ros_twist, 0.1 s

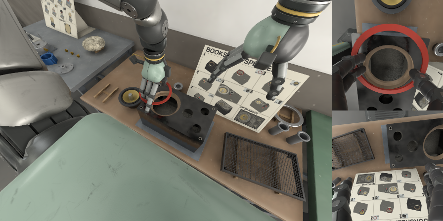R 411 -13 353, 0 0 -100, 0 100 0, 126, tips 0 -75 145, 23 74 147, 0 74 147, -23 74 147. L 367 234 217, 0 0 -100, 100 1 0, 78, tips 0 49 144, 23 -47 146, 0 -47 147, -23 -103 129. Base. Camera 113 38 586, 45 27 -85, 52 -85 0

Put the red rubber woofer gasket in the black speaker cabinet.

right_twist: {linear: {x: -0.002, y: -0.005, z: 0.001}, angular: {x: 0.00, y: 0.00, z: 0.00}}
right_gripper: {position: 0.126}
right_thumb: {thumb_x: 0.000, thumb_y: 0.000, thumb_z: 0.000}
right_index: {index_x: 0.000, index_y: 0.000, index_z: 0.000}
right_middle: {middle_x: 0.000, middle_y: 0.000, middle_z: 0.000}
right_ring: {ring_x: 0.000, ring_y: 0.000, ring_z: 0.000}
left_twist: {linear: {x: 0.007, y: -0.090, z: -0.032}, angular: {x: 0.00, y: 0.00, z: 0.00}}
left_gripper: {position: 0.101}
left_thumb: {thumb_x: 0.000, thumb_y: 0.000, thumb_z: 0.000}
left_index: {index_x: 0.000, index_y: 0.000, index_z: 0.000}
left_middle: {middle_x: 0.000, middle_y: 0.000, middle_z: 0.000}
left_ring: {ring_x: 0.000, ring_y: 0.000, ring_z: 0.000}
cmd_vel: {linear: {x: 0.000, y: 0.000}, angular: {z: 0.00}}
